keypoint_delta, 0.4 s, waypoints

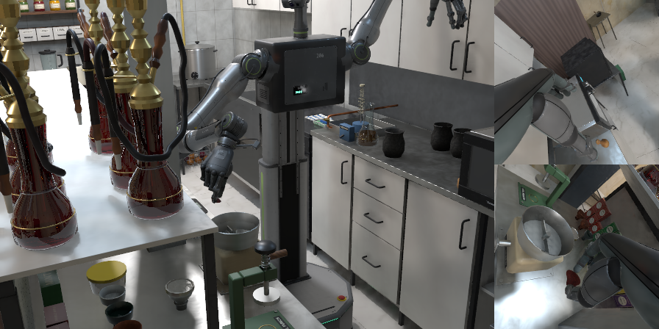R -123 676 1625, -21 98 1, -27 -5 -96, 17, tips 19 32 148, 18 80 149, 8 54 75, -12 51 67, -26 50 61. L 755 187 2124, 0 100 0, -42 0 91, 114, tips 18 13 147, 25 -124 148, 5 -124 149, -15 -125 145, -33 -123 122. Camera 1775, -1 33 94, 100 3 0

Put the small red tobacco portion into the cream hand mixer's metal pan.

R540502386475494478498498505t500510498i501489497m500499501r500500500l501499500 L500500500500500500500500500
